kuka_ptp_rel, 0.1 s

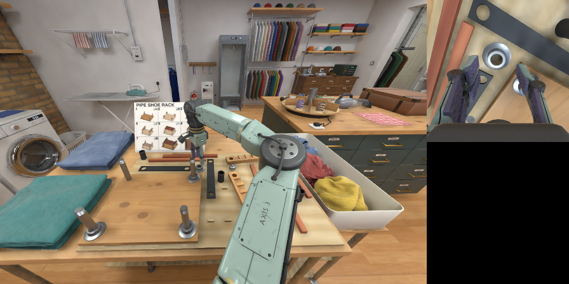R joints 56 109 -89 82 -71 94 -75, 779 -130 85, -1 0 -100, -98 -20 1, 55. Torso joints 618. Base. Camera 241 -28 510, 81 -26 -52, -31 -95 0

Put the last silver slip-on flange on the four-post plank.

PTP_REL {A1 -0.04, A2 -0.09, A3 -0.08, A4 0.00, A5 -0.09, A6 -0.08, A7 0.00}
